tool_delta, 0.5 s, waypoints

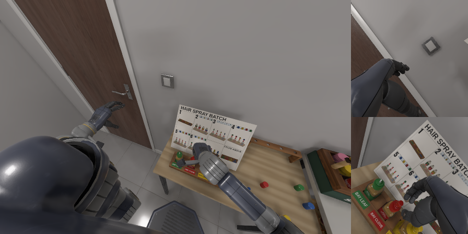R 107 580 250, 0 100 5, 1 -5 100, 20, tips 15 29 124, 24 64 125, 6 64 126, -10 42 57, -22 41 51. L -286 440 403, 27 71 66, -27 71 -65, 96, tips 15 12 123, 21 -106 124, 4 -106 125, -13 -107 122, -28 -104 102. Base. Camera 733, 0 74 67, 100 0 0

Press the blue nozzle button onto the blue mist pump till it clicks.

R333438505503499523512t500494500i500507500m500507500r500498509l500498508 L501500500500500500500 B500500500
